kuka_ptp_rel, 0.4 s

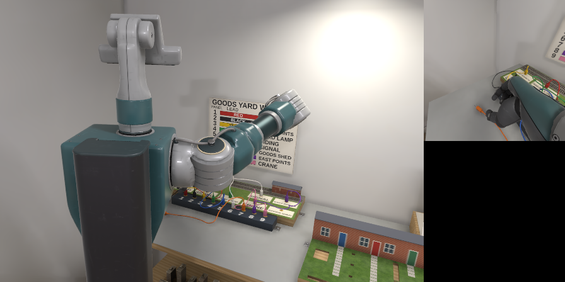R joints 109 40 -143 108 -26 -5 173, 523 -29 119, -16 57 -81, 96 29 1, 13, tips 15 27 124, 15 67 125, 6 43 74, -10 40 66, -22 39 60. Torso joints 728. Camera -616 -199 675, 95 4 -30, 5 -100 2

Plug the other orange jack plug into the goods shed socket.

PTP_REL {A1 -18.59, A2 2.50, A3 12.82, A4 -0.58, A5 10.18, A6 -13.97, A7 -9.46}
GRIP(13.2)
SET_torso({t1 -0.8})
